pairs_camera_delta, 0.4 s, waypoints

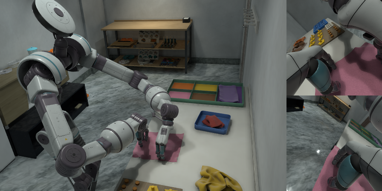R -4 290 1650, 7 89 45, 27 -45 85, 43, tips 22 26 153, 29 90 154, 6 89 154. L 113 337 1537, 7 89 46, 32 -45 83, 40, tips 21 -28 153, 29 -89 154, 6 -88 154. Base. Camera 1024, -7 -89 -45

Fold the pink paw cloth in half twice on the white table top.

R: position x=+5 y=+3 z=-1 rotation rx=-0.3 ry=+0.0 rz=+0.2 grip=+1 thumb thumb_x=+1 thumb_y=+0 thumb_z=+0 index index_x=+1 index_y=+0 index_z=+0 middle middle_x=-1 middle_y=+1 middle_z=+0 | L: position x=+10 y=+3 z=-1 rotation rx=+0.3 ry=+0.0 rz=-0.1 grip=-1 thumb thumb_x=+0 thumb_y=+0 thumb_z=+0 index index_x=+1 index_y=+1 index_z=+0 | base forward=+0 left=+0 turn_left=+0.0
